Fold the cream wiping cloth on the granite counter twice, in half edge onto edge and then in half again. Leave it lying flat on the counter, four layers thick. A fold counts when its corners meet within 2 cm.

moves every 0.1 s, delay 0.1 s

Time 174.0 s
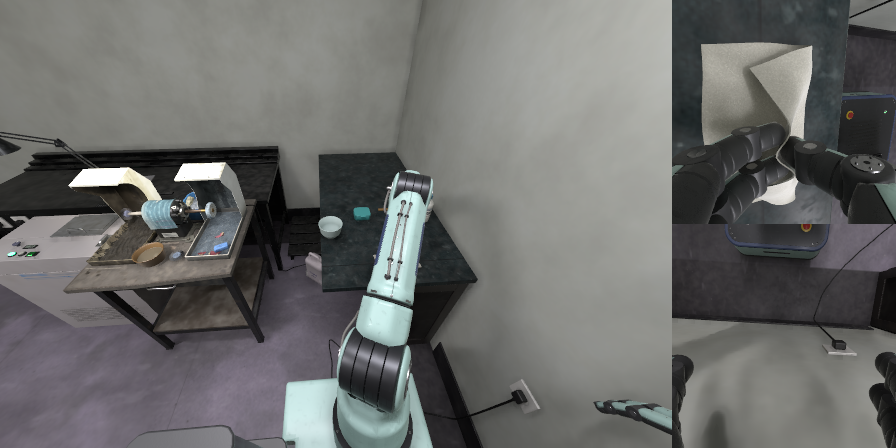C542 R648649250500600500494500600152t500408677i515590678m485590678e595549186 L575693421502592462511462408000t500508677i515492679m485494678e551587375

L500519519498503498500
L500519512498504499500
L500517507498503499500
L500510503499502499500
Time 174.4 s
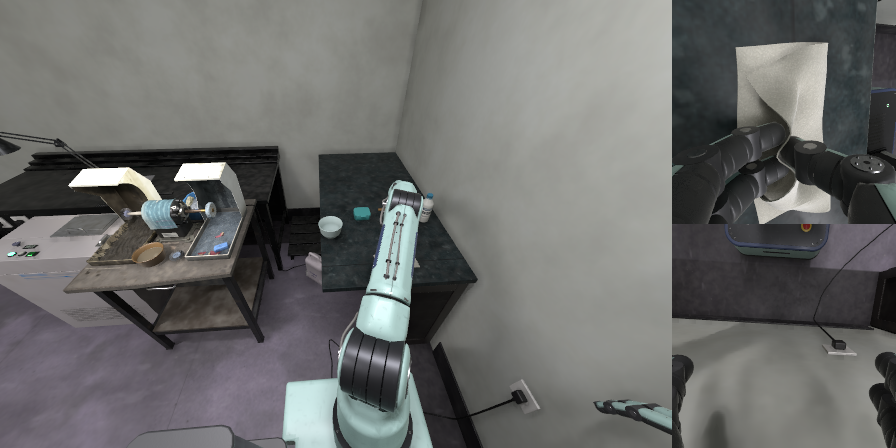C542 R648649250500600500494500600152t500408677i515590678m485590678e595549186 L575700428502591458506458409000t500508677i515492679m485494678e551603379

hold
hold
hold
hold
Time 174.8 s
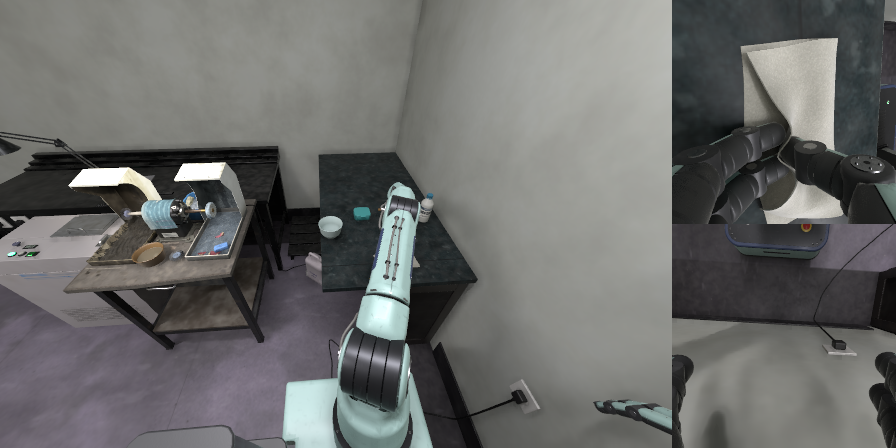C542 R648649250500600500494500600152t500408677i515590678m485590678e595549186 L575702429502591458504458409000t500508677i515492679m485494678e551604380

hold
hold
L500499500i500507497m500506498
L500498500t500496497i500502498m500501499
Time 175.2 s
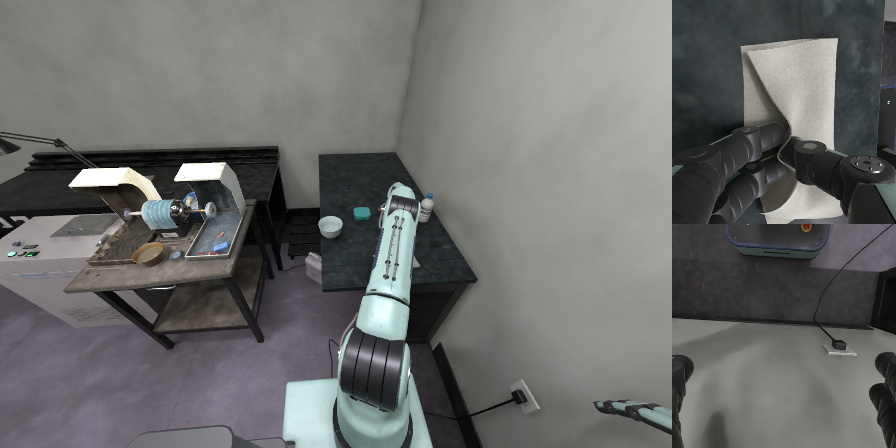C542 R648649250500600500494500600152t500408677i515590678m485590678e595549186 L575702429502591458505458409000t500508677i515492679m485494678e551604379

L500497501t500508499i500493499m500491500
L500497503501500500500t500515499i500486499m500484500
L499497508507500500500t500516500i500485500m500484500
L499496512513500501500i500490501
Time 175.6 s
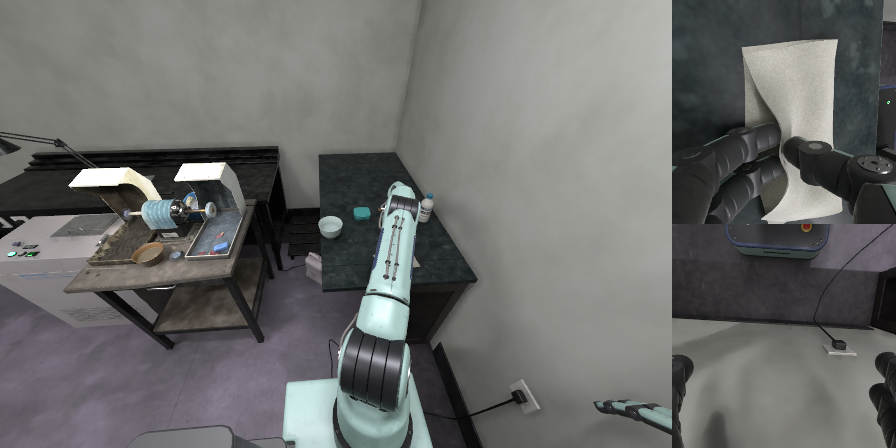C542 R648649250500600500494500600152t500408677i515590678m485590678e595549186 L575701430502591459505459409011t500517676i515484677m485484678e551601379

L499492513517500501500t500504500m500496500
L500490512518500501500
L500484507518500501500
L500480501516500501500
